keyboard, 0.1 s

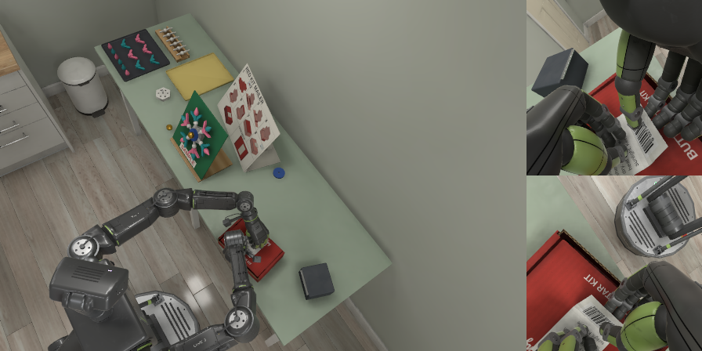R 70 1491 446, 41 75 52, -44 66 -61, 10, tips 15 35 124, 21 59 125, 4 60 125, -12 60 121, -28 62 109. L 103 1506 481, -7 100 -7, -65 0 76, 3, tips 15 -38 124, 21 -56 125, 4 -55 124, -12 -58 122, -28 -60 109. Base. Camera 2444, 9 88 47, 100 -10 0

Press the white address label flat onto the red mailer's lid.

R> x1 L> z10
